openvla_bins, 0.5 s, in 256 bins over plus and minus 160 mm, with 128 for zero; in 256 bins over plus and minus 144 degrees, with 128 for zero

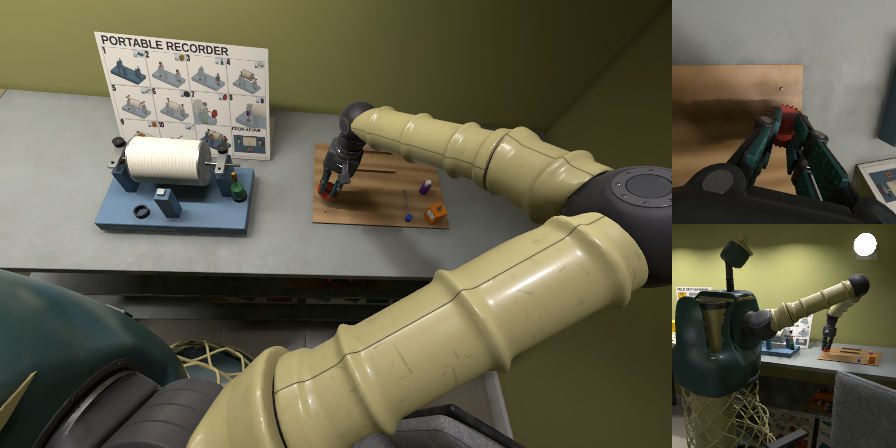R -16 -105 849, -29 48 83, -91 -40 -9, 18. Base. Camera 752, 11 -50 -86

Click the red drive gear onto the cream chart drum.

81 113 106 132 99 138 0 128 128 128
